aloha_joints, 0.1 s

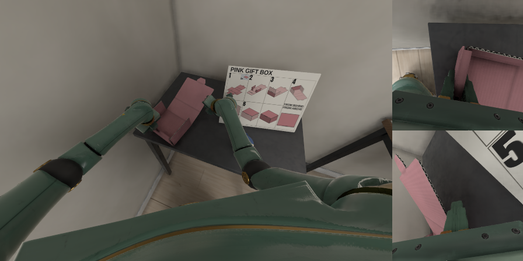R joints 26 -2 -2 77 28 -59 57, 630 -170 923, 74 21 -64, -38 -65 -66, 0. L joints 48 19 -59 78 60 -98 120, 545 139 901, 31 7 -95, 65 -74 16, 13. Torso joints 435. Base. Camera 107 -13 1461, 56 -11 -82, -19 -98 0
[0.844, 0.330, -1.036, 1.358, 1.050, -1.710, 2.096, 0.12, 0.451, -0.040, -0.037, 1.335, 0.487, -1.029, 0.996, 0.00, 0.435, 0.000, 0.000, 0.000]

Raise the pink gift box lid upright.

[0.866, 0.293, -1.051, 1.304, 1.061, -1.759, 2.094, 0.08, 0.445, -0.040, -0.040, 1.340, 0.501, -1.027, 0.989, 0.04, 0.435, 0.000, 0.000, 0.000]
